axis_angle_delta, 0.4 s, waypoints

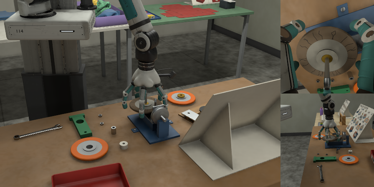R 333 437 65, 0 0 -100, 66 -75 0, 139, tips 0 -77 146, 74 -24 146, 46 63 147, -46 63 146, -74 -24 146. Camera 1439 381 664, -89 3 -45, 3 100 1

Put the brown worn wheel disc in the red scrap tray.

position: 0.0 0.0 0.0; gripper: 12.5; thumb: 0.0 0.6 0.0; index: -0.8 0.2 0.0; middle: -0.5 -0.6 0.0; ring: 0.5 -0.6 0.0; little: 0.8 0.2 0.0
